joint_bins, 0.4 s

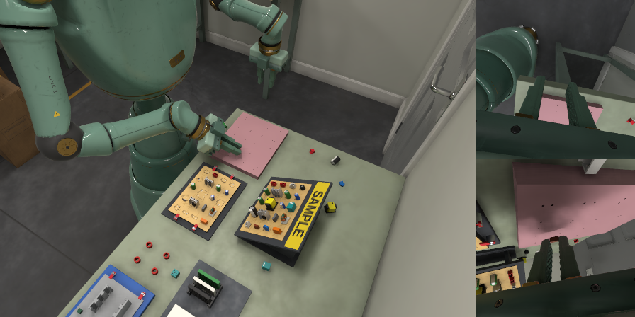R joints 13 25 -74 98 -17 -52 86, 340 -16 845, 69 38 -62, -43 90 7, 11. L joints 0 28 -21 119 73 -131 -11, 301 240 907, 0 0 -100, 100 0 0, 30. Torso joints 471. Base. Camera 650 -555 1585, -30 54 -79, 86 51 1

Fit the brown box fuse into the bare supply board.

123 120 143 134 170 105 144 20 128 128 128 128 128 128 128 70 128 128 128 128
